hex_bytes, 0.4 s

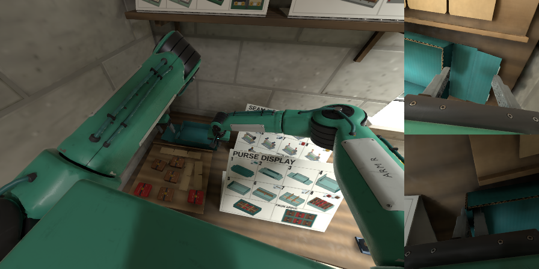R 89 628 472, 3 99 14, -97 0 23, 9. L -211 597 551, 23 97 5, -95 22 22, 75. Base. Head 17 49. Camera 1529, 0 75 66, 100 0 0

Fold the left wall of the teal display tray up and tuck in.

7F576A7CE800800800FFF8218428F980080080051D800800800800800
